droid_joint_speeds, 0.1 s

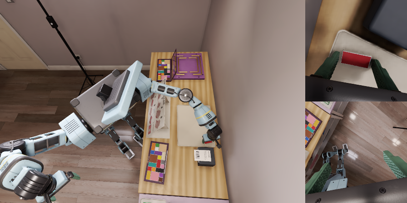R joints 25 134 31 88 138 -112 22, 358 -398 530, 0 0 -100, 0 -100 0, 110. L joints -65 145 60 49 110 -67 -24, 638 400 21, 0 0 -100, -56 -83 0, 68. Torso joints 409. Base. Camera 690 -109 1310, -41 30 -86, 69 72 -7

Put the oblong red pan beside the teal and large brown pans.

[0.00, 0.00, 0.00, 0.00, 0.00, 0.00, 0.00, 0.00, 0.00, -0.03, 0.01, 0.03, 0.01, 0.03, -0.01, 0.50, 0.000, 0.000, 0.000, 0.00]
